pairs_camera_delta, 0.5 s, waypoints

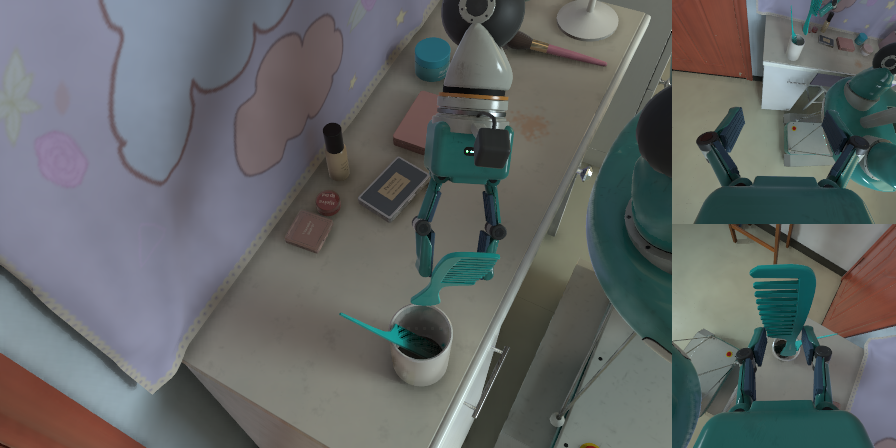R 115 37 609, -7 97 22, -100 -6 -5, 46. L 398 264 336, -56 -10 82, 51 -82 25, 96. Camera 796, -11 -53 -84

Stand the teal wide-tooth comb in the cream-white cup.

R: position x=-9 y=+17 z=-5 rotation rx=-11.7 ry=+0.2 rz=-1.7 grip=-9
